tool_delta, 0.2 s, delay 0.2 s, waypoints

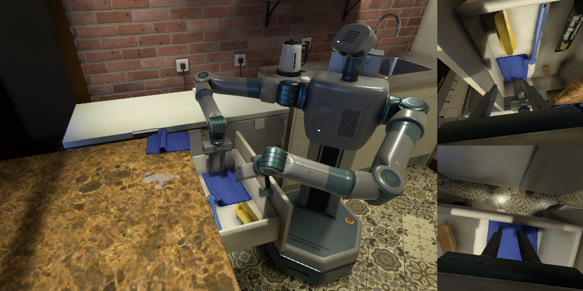R -18 807 1024, -2 100 8, 96 0 29, 41. L 101 650 779, -19 74 64, -96 0 -29, 70. Camera 859, -1 55 84, 100 1 0

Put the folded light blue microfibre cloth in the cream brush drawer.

R498500525499527500500 L500499500501500500500
